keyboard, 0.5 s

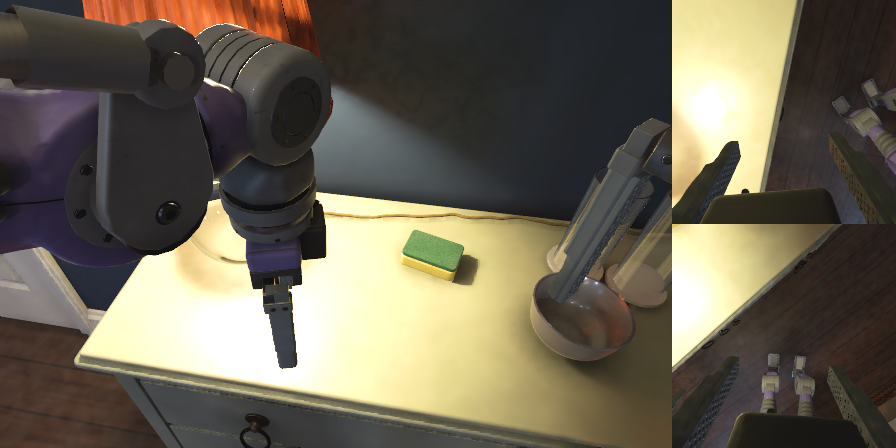R 175 207 130, 0 100 0, 58 0 -81, 80. L -47 357 244, 0 100 1, 12 1 -99, 80. Camera 558, 1 69 73, 100 -1 0

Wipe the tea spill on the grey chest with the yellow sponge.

esc
